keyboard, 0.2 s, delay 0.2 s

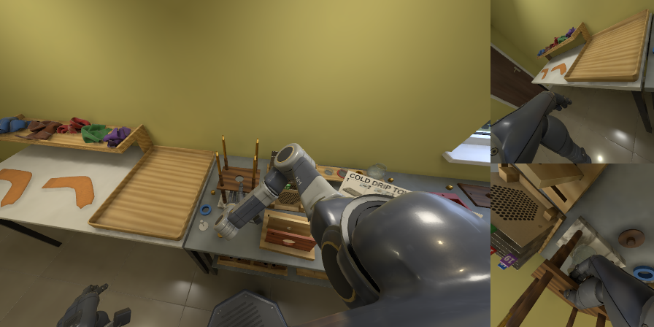R -17 615 448, 10 -16 98, 8 98 15, 5, tips 15 37 125, 22 57 125, 5 56 125, -13 55 121, -28 53 109. L -382 609 29, -9 99 10, 67 13 -73, 96, tips 15 12 123, 21 -106 124, 4 -106 125, -13 -107 122, -28 -104 102. Base. Head -26 46. Camera 784, 0 72 70, 100 0 0

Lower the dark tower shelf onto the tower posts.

R> z7 thumb 0 -3 0 index 0 4 0 middle 0 4 0 ring 0 3 0 little 0 3 0
